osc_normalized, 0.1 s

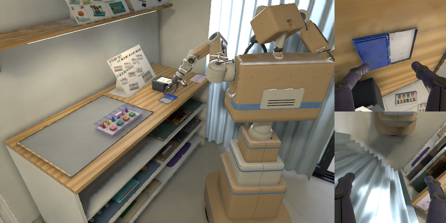R 407 -51 1080, 0 0 -100, 0 100 0, 126, tips 0 -74 146, 0 74 147. L 427 509 829, 4 49 -87, -74 60 31, 79, tips 0 48 147, 0 -47 147. Base. Camera -1038 550 1600, 84 -1 -54, -3 -100 -2

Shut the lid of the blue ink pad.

[0.000, 0.000, 0.000, 0.000, 0.000, 0.000, -1.00, 0.000, 0.000, 0.000, 0.000, 0.000, 0.000, -0.014, 0.013, -0.003, -0.066, -0.084, -0.006, -1.00, 0.000, 0.021, -0.001, 0.000, -0.021, 0.001, 0.000, 0.000, 0.000]
